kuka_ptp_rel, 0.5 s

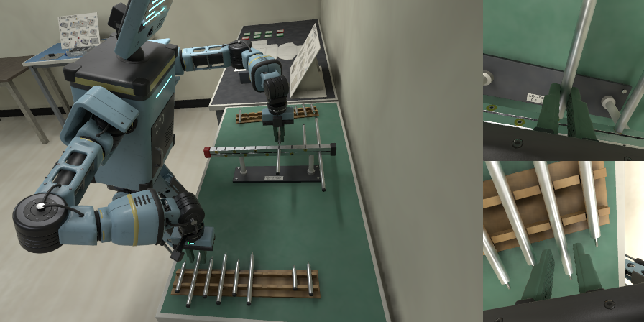R joints 62 91 -70 124 79 -74 -57, 289 -443 38, -9 0 -100, -100 -3 9, 24. L joints 107 13 -95 80 91 -84 -24, 518 29 131, 1 -1 -100, 100 0 1, 10. Torso joints 478. Base. Camera 581 -953 808, -17 77 -61, 98 12 -12

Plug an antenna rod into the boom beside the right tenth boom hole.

R: PTP_REL {A1 -1.13, A2 -0.63, A3 -0.83, A4 -0.80, A5 -1.22, A6 1.52, A7 0.08}
R: GRIP(0.5)
L: PTP_REL {A1 -1.67, A2 -1.47, A3 -0.49, A4 -1.56, A5 -1.27, A6 1.11, A7 0.07}
L: GRIP(0.5)
